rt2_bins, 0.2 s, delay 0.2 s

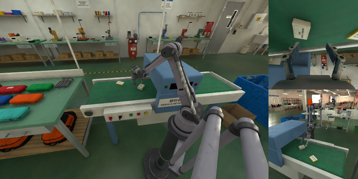R 526 -264 881, 23 -49 -84, 91 42 1, 84. Camera 52 411 1400, 48 -63 -61, -80 -61 0

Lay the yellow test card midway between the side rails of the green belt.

0 156 136 127 127 127 180 53
